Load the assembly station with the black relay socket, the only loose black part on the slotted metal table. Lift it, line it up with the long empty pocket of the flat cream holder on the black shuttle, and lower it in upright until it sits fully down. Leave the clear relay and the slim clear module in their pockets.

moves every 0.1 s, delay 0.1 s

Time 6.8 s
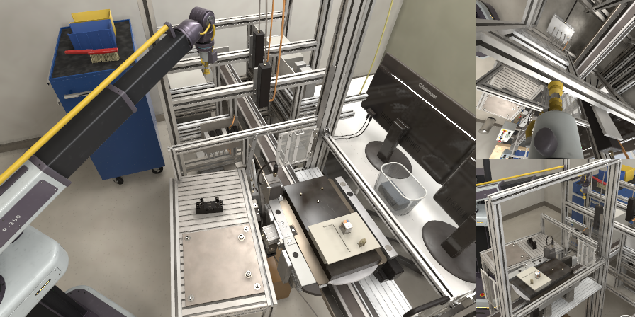C546 R473639494502600502547497588040e458599476

hold
R502500494500495500500
R505501484500488500500
R508502472500483500500
R510503463500481500500
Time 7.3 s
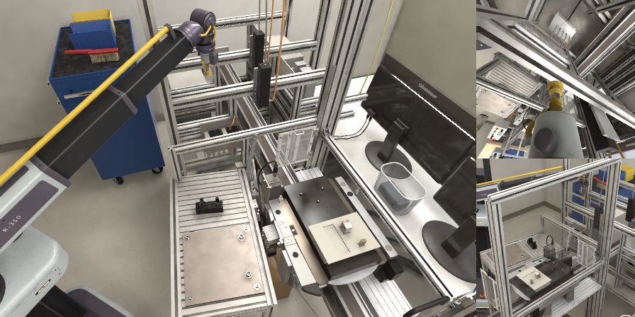C546 R474639490502600502537497593040e459599473

R510504457500480500500
R512506452500479500500
R511507451500479500500
R511508452500480500500
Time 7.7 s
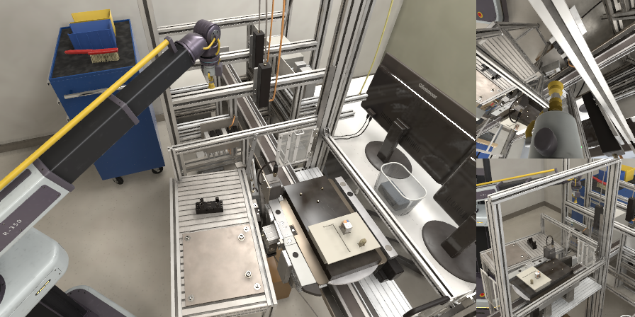C546 R479641472501600503508497600040e462602456

R510509452500480500500
R509510451500480500500
R508511452499480500500
R507514452499479500500
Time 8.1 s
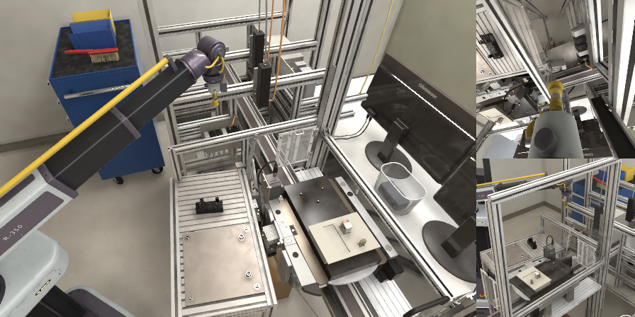C546 R482645452500600504480497598040e465605437

R505516450500479500500
R503516451500480500500
R500518453500480499500
R498522455500480499500
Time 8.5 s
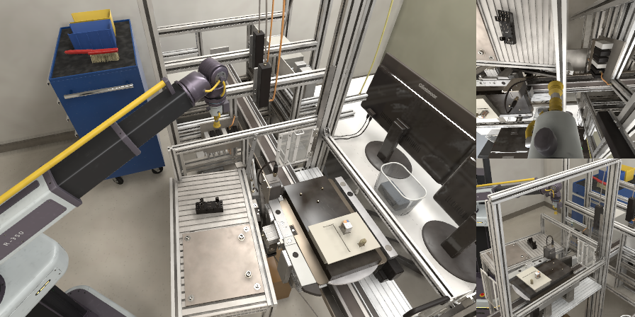C546 R484652431499600503452497588040e465611419

R495525455499479500500
R494527458499479500500
R493530460500480500500
R493532461500480500500
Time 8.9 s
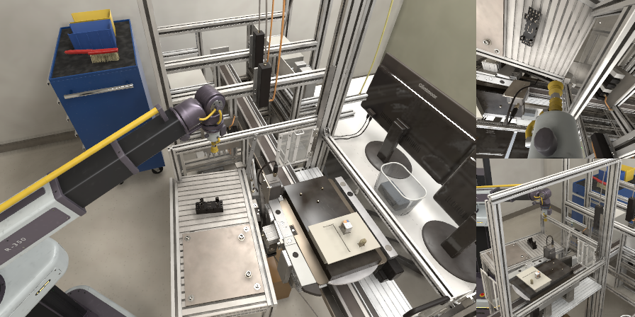C546 R482663413499600503428497569040e462621402

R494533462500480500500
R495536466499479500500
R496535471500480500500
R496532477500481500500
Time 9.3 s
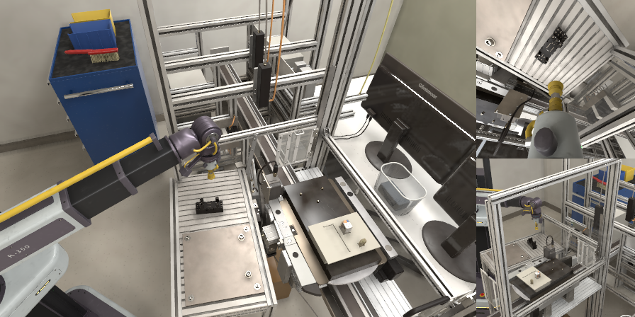C546 R480677398498600502411497545040e459633387

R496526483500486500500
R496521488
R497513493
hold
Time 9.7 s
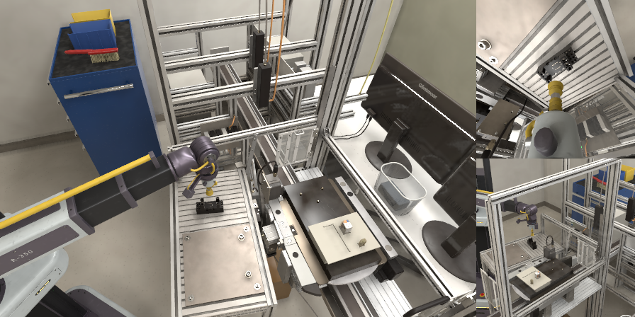C546 R478688392497600502405497530040e456643380

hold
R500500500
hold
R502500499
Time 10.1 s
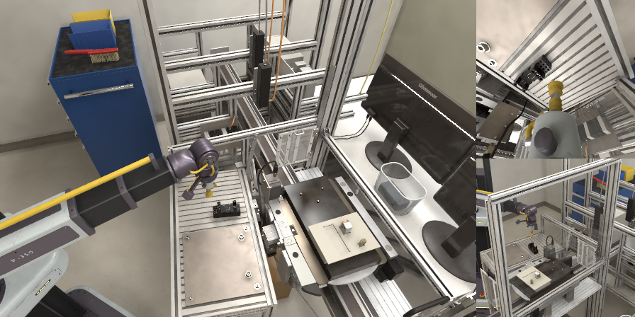C546 R478688391497600502405497531040e456644379

R508502498
R516504496500499500500
R523505494
R526506494500498500500
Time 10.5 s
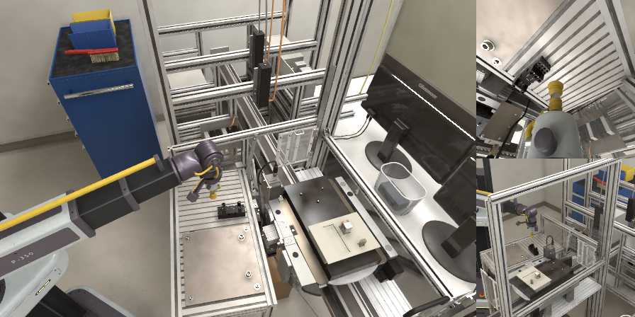C546 R482689390497600502405497530040e459645379

R523506494
R518505495
R509502497
hold
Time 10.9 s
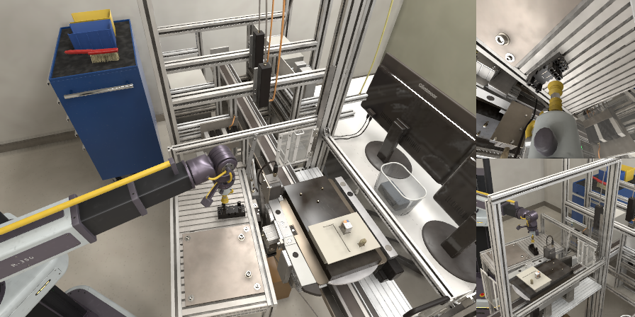C546 R491692388497600502404497529040e468647377

R500500500
hold
hold
R506502498
R515507496
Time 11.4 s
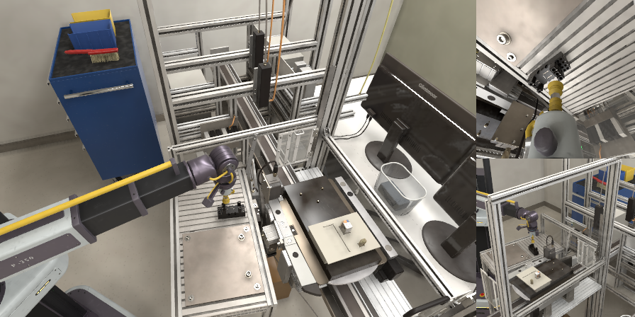C546 R492692388497600502404497529040e469647377

R518514496
R513519498500499500460
R506519500
R502516501
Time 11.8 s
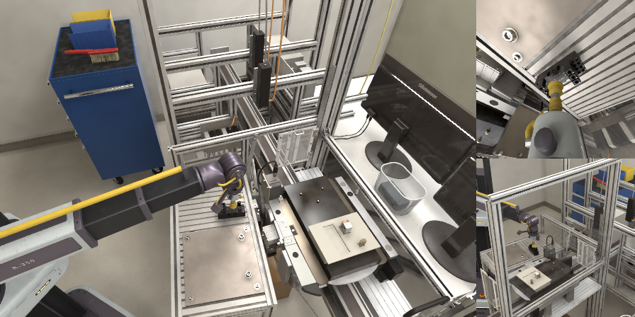C546 R498698386497600502404497528040e474652376

R501511501
R501508501
R501506500
R500504500
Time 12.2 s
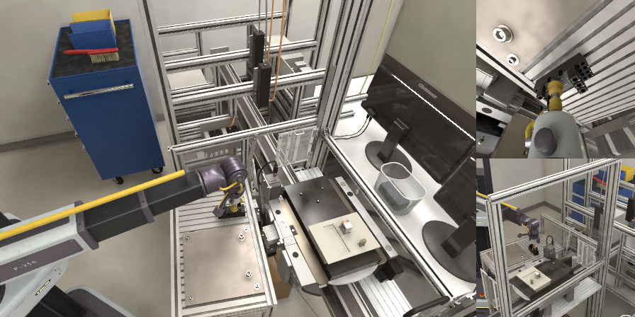C546 R498702387497600502404497528000e475656376

hold
R500503499
R500501499
R500498499
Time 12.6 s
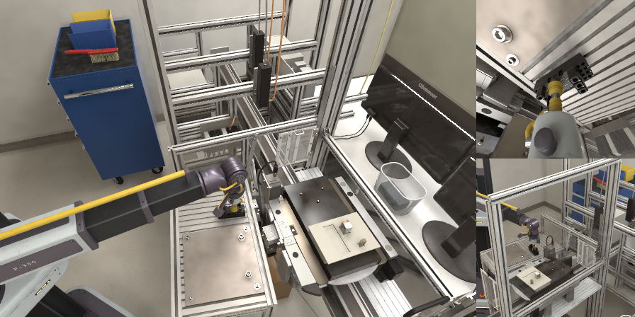C546 R498702387497600502404497528000e475657376

R500492499
R499484500
R499477501
R500472501
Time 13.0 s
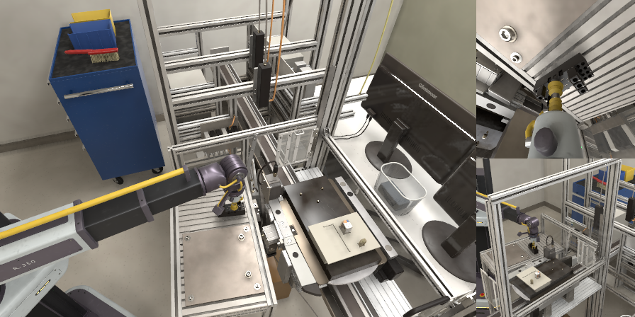C546 R498698387497600502404497528000e475654376

R500478501
R500489500
hold
hold
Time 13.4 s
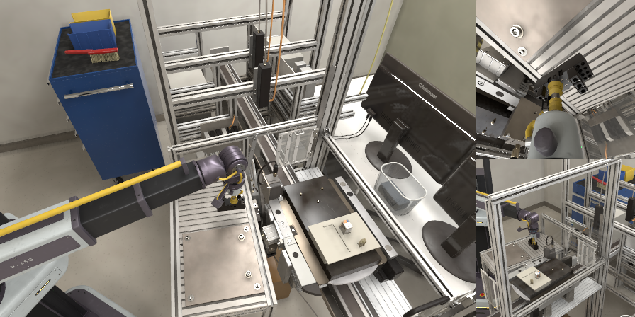C546 R498691387497600502404497528000e475647377

R501499499500501500500
R505495493500506500500
R510490486500511500500
R516486480500515500500
R521483476500519500500
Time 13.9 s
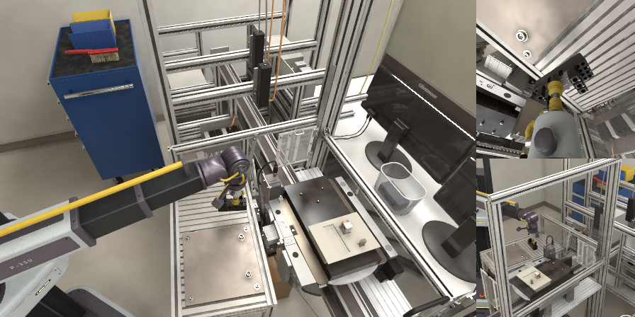C546 R500689384497600502406497535000e477645374

R525481475500520500500
R528479474499520500500
R532479475499520500500
R535480476500521500500
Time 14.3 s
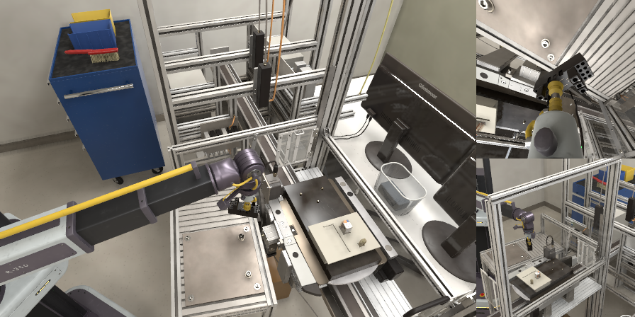C546 R510681374498600502420497560000e486638366

R536483479500520500500
R538485480500520500500
R541488482500520500500
R542489483500521500500
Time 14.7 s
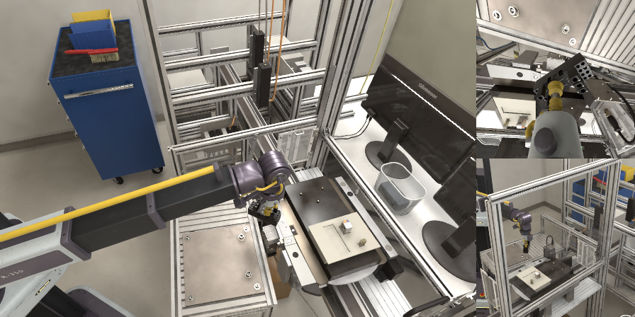C546 R525674364499600503441497581000e501632358

R543492483500520500500
R543494483499520499500
R544497486499520499500
R546499489500521500500
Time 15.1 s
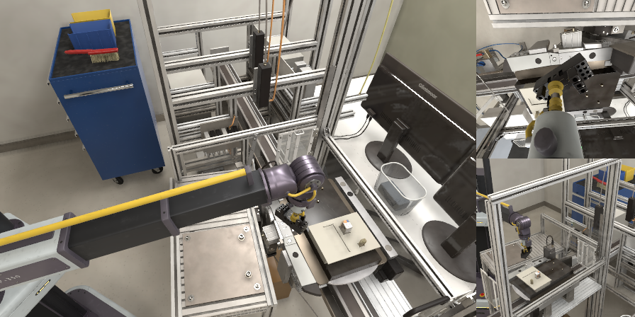C546 R542670357499600503467497594000e518628352

R545503491500520500500
R543506492500519500500
R539510492500518500500
R533514492500515500500
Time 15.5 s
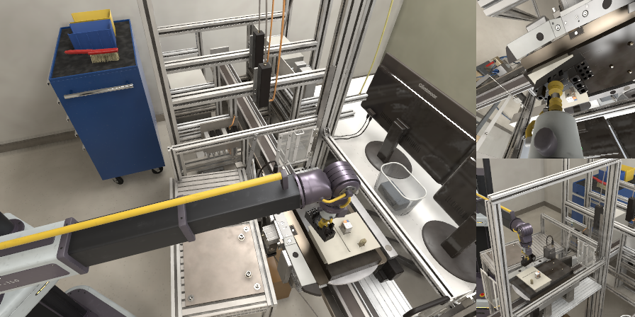C546 R561671353500600502496498600000e537629349

R525517494
R516518496500503499500
R508516498
R503511499
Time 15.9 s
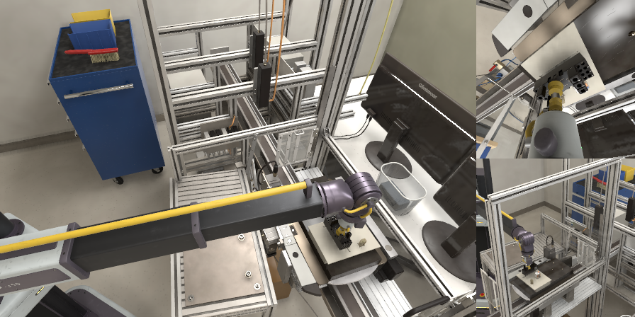C546 R572678350501600502510498600000e548635346

R501504500
hold
hold
R500502501502499498500
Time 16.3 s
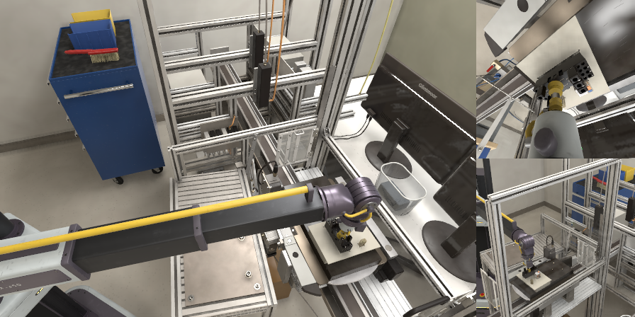C546 R573681350501600502510497599000e548637346

R501504501505499496500
R500504500505500495500
R499503499504500496500
R499503499
